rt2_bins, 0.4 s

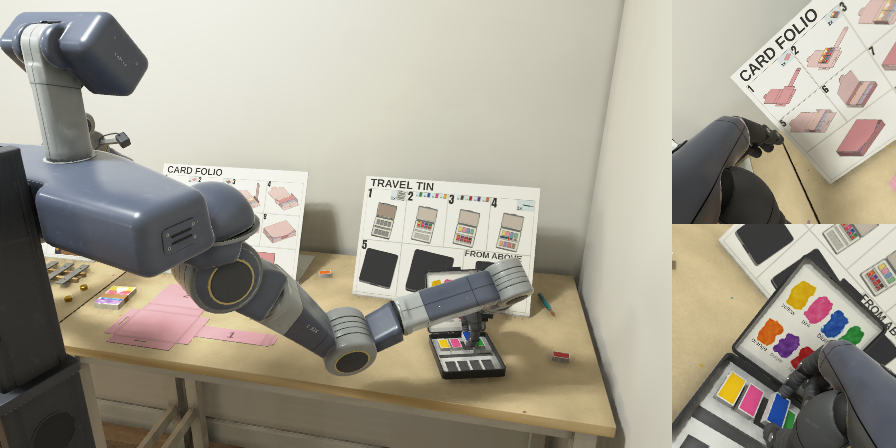R 572 -420 36, 9 6 -99, 80 59 11, 16, tips 15 26 124, 15 68 125, 6 45 64, -10 43 57, -22 41 52. L 427 420 238, 0 0 -100, -97 -25 1, 96, tips 15 12 123, 21 -106 124, 4 -106 125, -13 -107 122, -28 -104 102. Base. Camera -427 -725 695, 79 49 -37, 53 -85 -2

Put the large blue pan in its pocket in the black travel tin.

0 129 130 121 128 128 122 253 128 125 129 128 130 129 128 128 128 128 128 128 128 128 128 128 128 128 128 128 128 0 128 128 128 128 128 128 128 128 128 128 128 128 128 128 128 128 128 128
